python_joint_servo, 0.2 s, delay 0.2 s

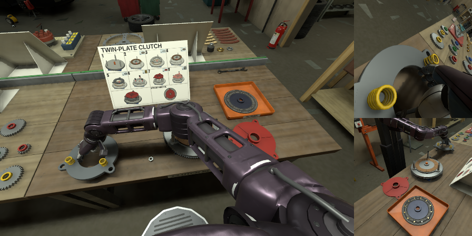R joints 69 -6 -91 73 71 -55 -13, 423 229 898, 7 -12 -99, -1 99 -12, 77, tips 17 18 107, 20 105 93, 3 109 102, -13 102 97, -32 104 71. Torso joints 719. Base. Head -13 52. Camera 127 -16 1433, 60 -14 -79, -23 -97 0
arm.servo_j([1.196, -0.113, -1.586, 1.275, 1.247, -0.961, -0.219])
arm.gripper.move(0.077)
arm.move_thumb(0.017, 0.018, 0.107)
arm.move_index(0.020, 0.105, 0.093)
arm.move_middle(0.003, 0.109, 0.102)
arm.move_ring(-0.013, 0.102, 0.097)
arm.move_little(-0.032, 0.104, 0.071)
torso.move(0.719)
base.move(0.000, 0.000, 0.000)
head.move(-0.231, 0.907)

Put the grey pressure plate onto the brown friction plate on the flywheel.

arm.servo_j([1.241, -0.076, -1.564, 1.379, 1.223, -0.991, -0.153])
arm.gripper.move(0.081)
arm.move_thumb(0.021, -0.029, 0.092)
arm.move_index(0.022, 0.120, 0.081)
arm.move_middle(0.004, 0.125, 0.090)
arm.move_ring(-0.023, 0.117, 0.086)
